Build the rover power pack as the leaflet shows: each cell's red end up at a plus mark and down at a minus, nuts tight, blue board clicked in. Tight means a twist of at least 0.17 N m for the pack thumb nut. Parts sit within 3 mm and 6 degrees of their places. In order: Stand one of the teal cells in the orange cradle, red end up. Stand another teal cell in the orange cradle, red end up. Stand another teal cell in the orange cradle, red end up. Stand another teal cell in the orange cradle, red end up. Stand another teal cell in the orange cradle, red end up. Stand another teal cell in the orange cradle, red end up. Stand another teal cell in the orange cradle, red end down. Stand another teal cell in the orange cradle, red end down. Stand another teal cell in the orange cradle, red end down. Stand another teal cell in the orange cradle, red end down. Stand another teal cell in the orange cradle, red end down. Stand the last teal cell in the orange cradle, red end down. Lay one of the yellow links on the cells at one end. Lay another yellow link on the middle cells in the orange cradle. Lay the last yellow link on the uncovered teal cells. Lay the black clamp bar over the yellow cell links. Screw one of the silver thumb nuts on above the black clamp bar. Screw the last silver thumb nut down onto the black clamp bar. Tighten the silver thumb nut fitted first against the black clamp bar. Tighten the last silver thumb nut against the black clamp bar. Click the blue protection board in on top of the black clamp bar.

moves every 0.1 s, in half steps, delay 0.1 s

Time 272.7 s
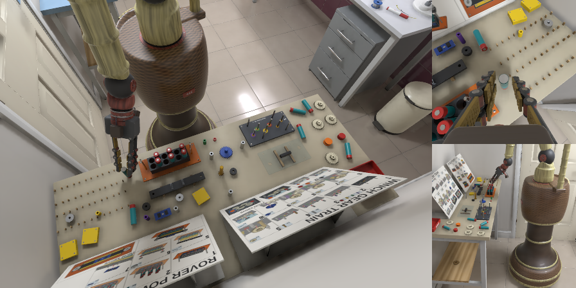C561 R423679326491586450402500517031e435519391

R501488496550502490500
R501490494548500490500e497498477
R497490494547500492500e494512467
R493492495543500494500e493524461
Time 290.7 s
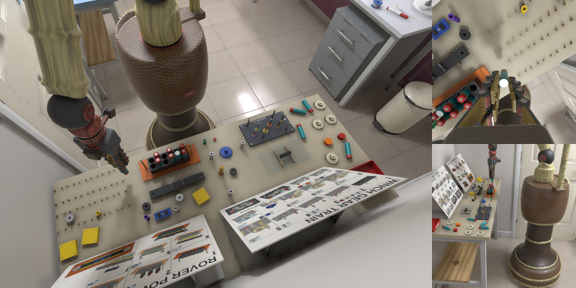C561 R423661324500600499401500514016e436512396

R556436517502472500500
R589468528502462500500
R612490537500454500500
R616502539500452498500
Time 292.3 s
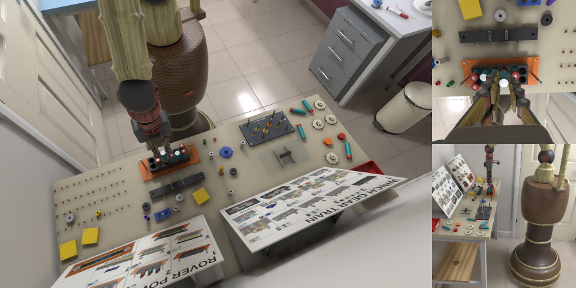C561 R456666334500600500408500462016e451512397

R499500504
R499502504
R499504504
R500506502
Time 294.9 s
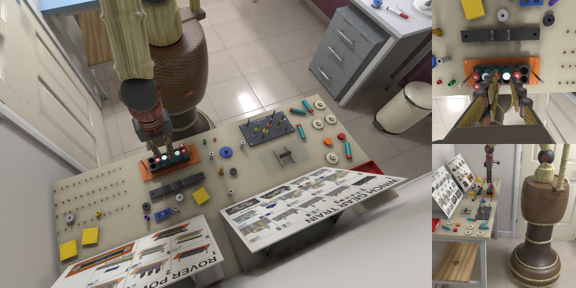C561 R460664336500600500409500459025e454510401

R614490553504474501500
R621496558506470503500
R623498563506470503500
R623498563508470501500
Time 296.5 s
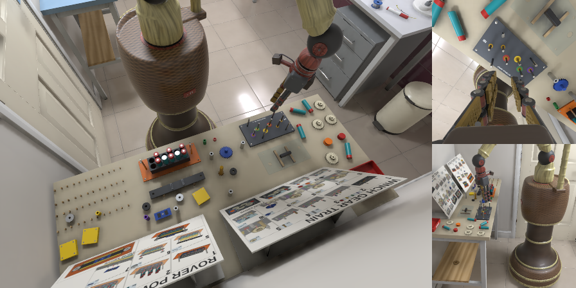C561 R558662383482598507460499408028e507519418

R616502556504482503500
R595518547502486502500
R570536533502490500500
R536552519
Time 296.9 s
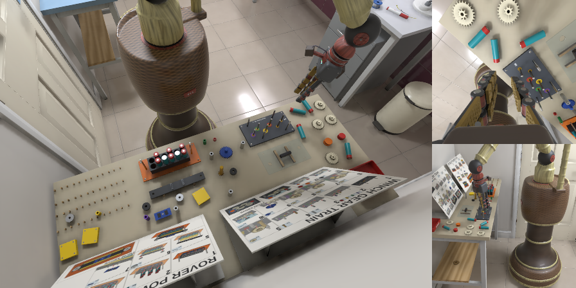C561 R582663394477597506472499404028e522529423

R513552506500498498500
R498534500
hold
hold
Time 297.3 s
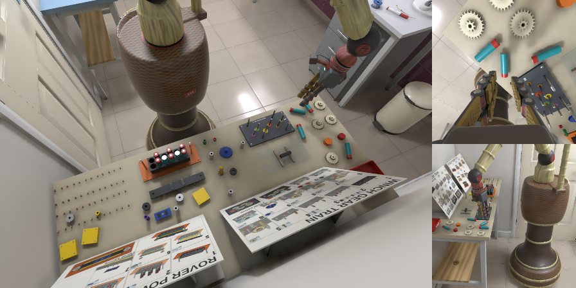C561 R587674396476597506474500403028e529537423

hold
R498498500500500500500
hold
R500514500
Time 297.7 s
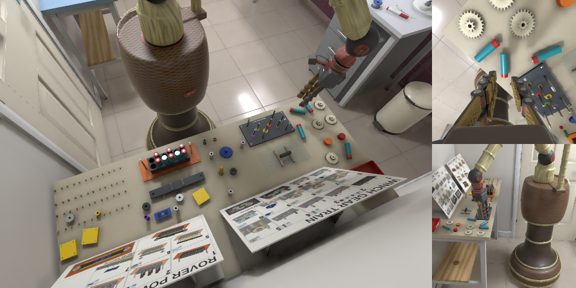C561 R587673396477597506474500403028e528536423

R500544500500502500500
R498566500
R498570500
R498548500
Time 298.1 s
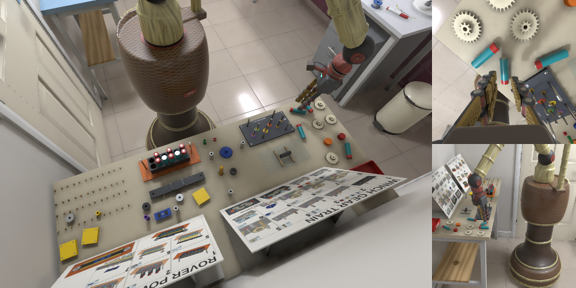C561 R587682396476597506473500404028e532542421

R496522499
hold
hold
R498496502500500500472
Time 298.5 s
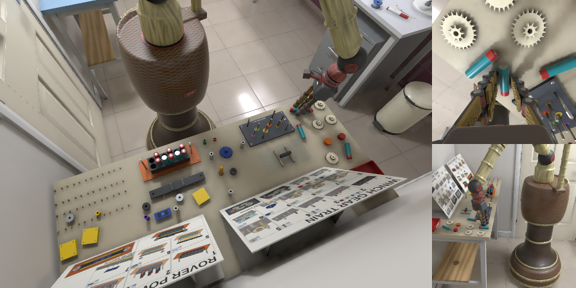C561 R587689396477597506473500404028e534546420

hold
hold
hold
hold
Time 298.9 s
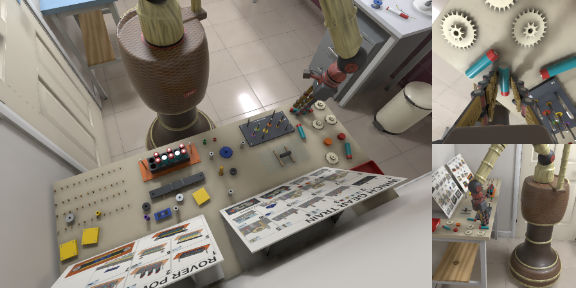C561 R587689396476597506473500404025e534546420

hold
hold
hold
hold
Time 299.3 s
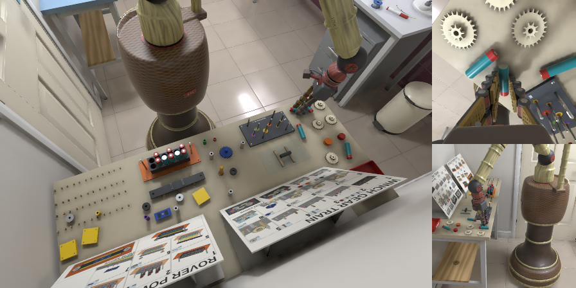C561 R587689396476597506473500404017e534546421

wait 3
R496496497
R494496497
hold
hold
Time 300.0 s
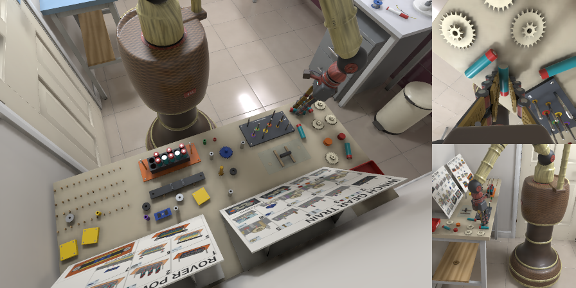C561 R587689396476597506473500404017e534546420

hold
R498472502
R498442502
R498402500498500498500
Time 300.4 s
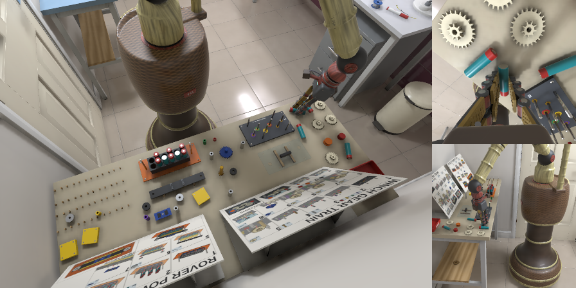C561 R587686396477597506473500404017e532543421

R492382499498502498500
R479384493499504496500
R458408484501506496500
R427442470501512496500
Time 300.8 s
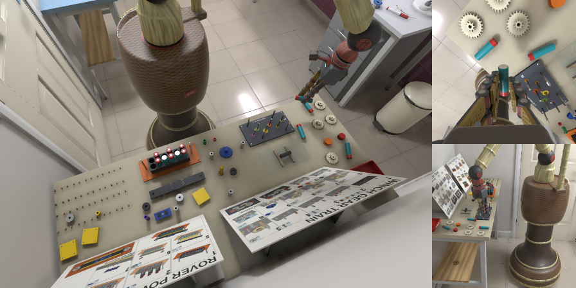C561 R586666395479598505472499404017e524531424

R401470457499520496500
R378488450497524494500
R370492447495526493500
R366492446495528493500
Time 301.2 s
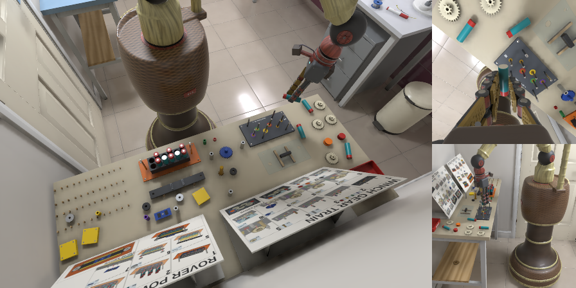C561 R564659385486599507458500409017e504517420

R368494446495530493500
R368496446493532491500
R368496446491534491500
R368494446491534493500
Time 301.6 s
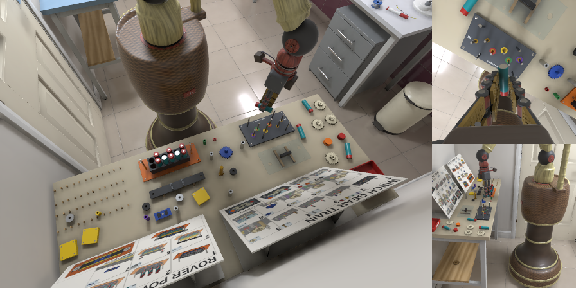C561 R540658375493600506442501419017e491511418

R368494446491536493500
R368496444491538493500
R370496447487538492500
R377496452475536489500
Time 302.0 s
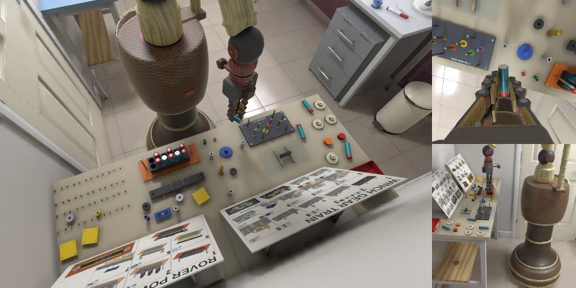C561 R513658364501600501423502436017e474506417

R384498459462536483500
R396496464456532482500
R408496464458528484500
R426498446463526489500
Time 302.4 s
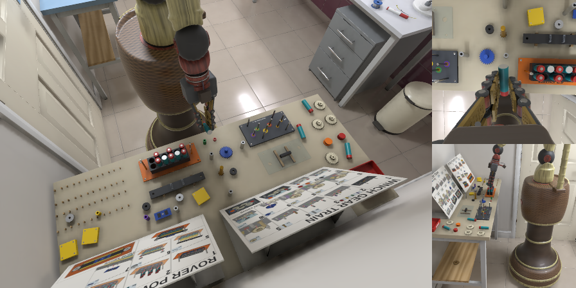C561 R489658355511597478409500458017e460503424

R437500425465522491500
R430500404463522491500
R415502396459526491500
R400500400457528492500
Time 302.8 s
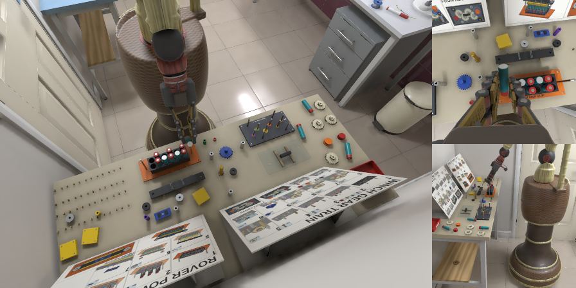C561 R473658338512585449403499476017e454508420

R393498411454528494500
R387498427452528496500
R382500444454530498500
R383500469456528500500
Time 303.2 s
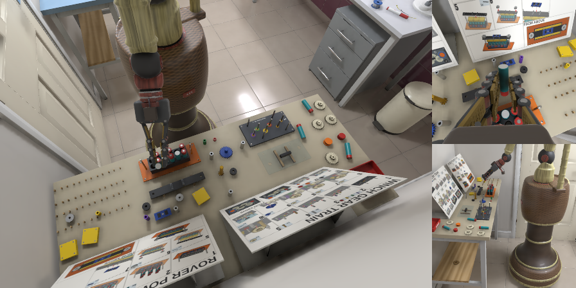C561 R454659322505568426400500493017e449515412

R390502492459526503500
R400512509463524503500
R411526517467522504500
R442546531471516504500
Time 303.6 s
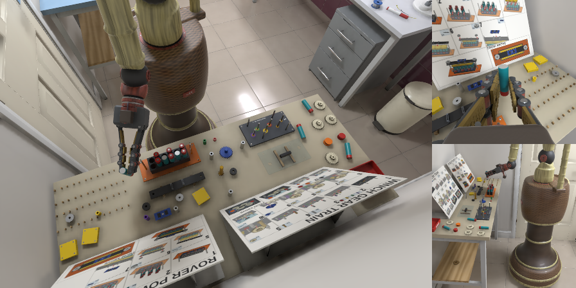C561 R431660319490544411401500511017e440527403

R474560543477510505500
R497568542481506504500
R504568531486502502500
R504568517490500501500
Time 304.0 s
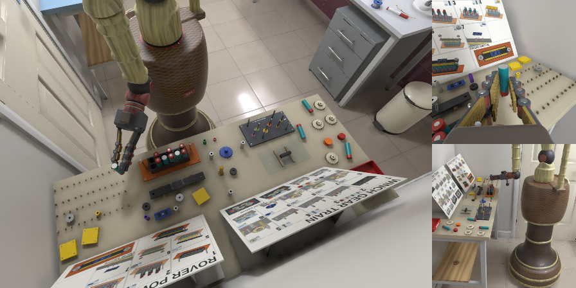C561 R422672326482529406402500519017e436548393

R503562508
R501538504
R502512502
hold
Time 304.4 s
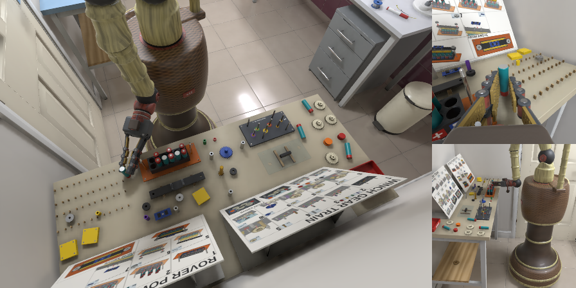C561 R423685328481524405402500519017e435564387

hold
Re492510438
hold
R500500502
